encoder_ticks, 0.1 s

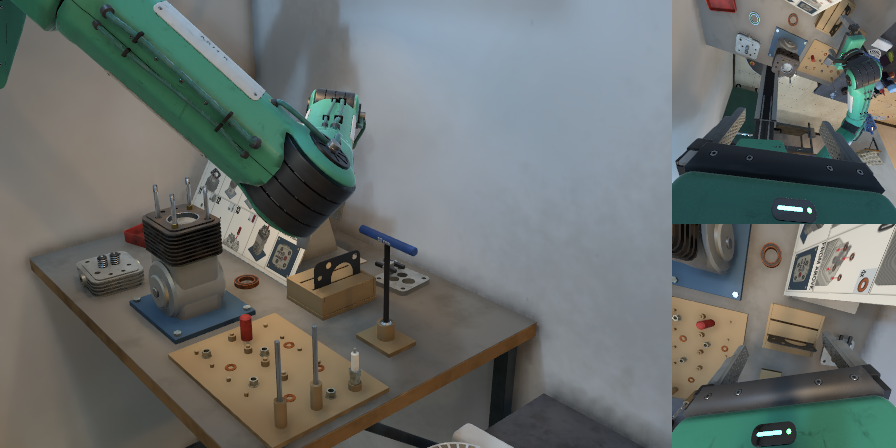R joints 26 41 -41 95 54 -83 113, 549 -273 142, 4 18 -98, 98 17 7, 110. L joints 112 -3 -119 51 -27 103 -135, 603 -61 558, -55 -7 -83, -1 -100 9, 110. Torso joints 821. Base. Camera -347 -987 610, 74 56 -38, 60 -80 -1
2344,2512,1582,3131,2664,1104,3336,110,3317,2009,694,2623,1739,3218,512,110,821,0,0,2048

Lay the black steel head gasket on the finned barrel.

2326,2501,1623,3086,2663,1122,3456,110,3318,2009,694,2623,1739,3218,512,110,821,0,0,2048
